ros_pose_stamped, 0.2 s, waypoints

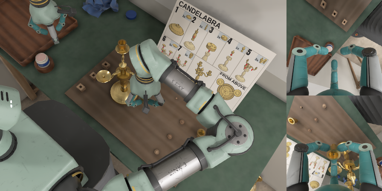R 403 -80 212, 0 -1 -100, -19 98 -1, 21, tips 0 -21 131, 16 8 131, -15 8 131. L 370 305 271, 0 0 -100, -43 -90 0, 35, tips 0 25 132, 22 -12 132, -22 -12 132. Base. Camera 73 -321 1011, 38 28 -88, 64 -77 3
right_pose: {position: {x: 0.4035, y: -0.0805, z: 0.2121}, orientation: {x: 0.095, y: -0.995, z: 0.005, w: 0.000}}
right_gripper: {position: 0.0211}
right_thumb: {thumb_x: 0.0000, thumb_y: -0.0207, thumb_z: 0.1311}
right_index: {index_x: 0.0162, index_y: 0.0083, index_z: 0.1314}
right_middle: {middle_x: -0.0148, middle_y: 0.0077, middle_z: 0.1312}
left_pose: {position: {x: 0.3703, y: 0.3047, z: 0.2708}, orientation: {x: 0.975, y: -0.222, z: -0.001, w: 0.001}}
left_gripper: {position: 0.0346}
left_thumb: {thumb_x: 0.0000, thumb_y: 0.0255, thumb_z: 0.1323}
left_index: {index_x: 0.0218, index_y: -0.0125, index_z: 0.1325}
left_middle: {middle_x: -0.0220, middle_y: -0.0125, middle_z: 0.1321}
base: {forward: 0.0000, left: 0.0000, turn_left: 0.000}

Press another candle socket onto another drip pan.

right_pose: {position: {x: 0.3947, y: -0.0082, z: 0.2441}, orientation: {x: 0.099, y: -0.995, z: 0.001, w: 0.001}}
right_gripper: {position: 0.0066}
right_thumb: {thumb_x: 0.0000, thumb_y: -0.0140, thumb_z: 0.1273}
right_index: {index_x: 0.0051, index_y: 0.0016, index_z: 0.1243}
right_middle: {middle_x: -0.0050, middle_y: 0.0022, middle_z: 0.1249}
left_pose: {position: {x: 0.3702, y: 0.3052, z: 0.2708}, orientation: {x: 0.975, y: -0.222, z: -0.001, w: 0.001}}
left_gripper: {position: 0.0344}
left_thumb: {thumb_x: 0.0000, thumb_y: 0.0257, thumb_z: 0.1316}
left_index: {index_x: 0.0219, index_y: -0.0121, index_z: 0.1319}
left_middle: {middle_x: -0.0217, middle_y: -0.0127, middle_z: 0.1318}
base: {forward: -0.0001, left: 0.0001, turn_left: 0.000}
